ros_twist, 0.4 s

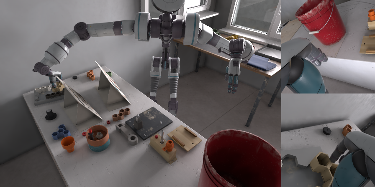R 316 -917 92, 1 2 -100, -97 25 -1, 42, tips 22 16 153, 22 101 155, 9 55 78. L 490 436 317, 0 0 -100, -100 0 0, 119, tips 21 14 152, 30 -130 154, 6 -130 154. Base. Camera 1628 53 1028, -80 -14 -59, -16 99 -2

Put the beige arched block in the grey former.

right_twist: {linear: {x: 0.002, y: 0.002, z: -0.032}, angular: {x: 0.00, y: 0.00, z: 0.00}}
right_gripper: {position: 0.027}
right_thumb: {thumb_x: 0.000, thumb_y: 0.000, thumb_z: 0.000}
right_index: {index_x: 0.000, index_y: 0.000, index_z: 0.000}
right_middle: {middle_x: 0.000, middle_y: 0.000, middle_z: 0.000}
left_twist: {linear: {x: 0.000, y: 0.000, z: 0.000}, angular: {x: 0.00, y: 0.00, z: 0.00}}
left_gripper: {position: 0.119}
left_thumb: {thumb_x: 0.000, thumb_y: 0.000, thumb_z: 0.000}
left_index: {index_x: 0.000, index_y: 0.000, index_z: 0.000}
left_middle: {middle_x: 0.000, middle_y: 0.000, middle_z: 0.000}
cmd_vel: {linear: {x: 0.000, y: 0.000}, angular: {z: 0.000}}
